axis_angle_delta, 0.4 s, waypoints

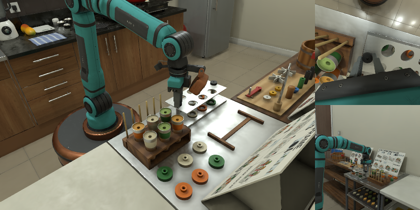R 667 -108 89, 0 0 -100, -19 98 0, 29. Camera 997 -751 570, -46 69 -56, 85 52 -5

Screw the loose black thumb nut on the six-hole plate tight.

position: -0.1 0.1 0.1; rotation: 0.00 0.00 -1.00 13.0; gripper: 0.0
